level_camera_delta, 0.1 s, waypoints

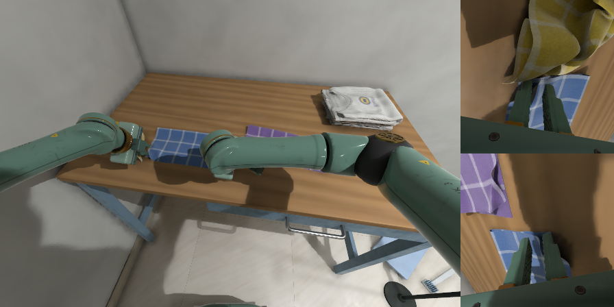R -4 465 362, 6 83 55, -15 56 -82, 16. L -282 464 406, 6 85 53, 15 -53 83, 16. Base. Head 0 50. Camera 1284, 0 77 64, 100 0 0

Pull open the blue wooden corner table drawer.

R499499496499500500500 L499497495500500500500 B500500500 E501500
